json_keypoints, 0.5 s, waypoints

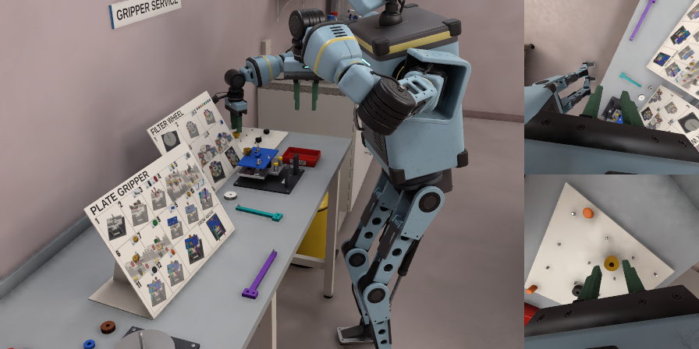R 485 -473 53, 0 0 -100, 38 -92 0, 38. L 350 270 392, 0 1 -100, 97 -24 -1, 32. Base. Camera 616 1539 828, -10 -89 -44, -99 12 -1
{"right": {"points": [484.7, -473.6, 172.6, 474.0, -446.4, 52.7, 496.3, -499.8, 52.5]}, "left": {"points": [350.7, 269.2, 512.1, 375.6, 263.7, 392.0, 324.9, 276.4, 392.3]}, "base": [0.0, 0.0, 0.000]}

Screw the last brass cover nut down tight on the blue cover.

{"right": {"points": [486.5, -472.8, 151.0, 475.5, -446.0, 31.0, 498.0, -499.3, 31.0]}, "left": {"points": [350.9, 269.3, 512.1, 375.8, 263.7, 391.9, 325.0, 276.5, 392.2]}, "base": [-0.1, 0.1, 0.000]}
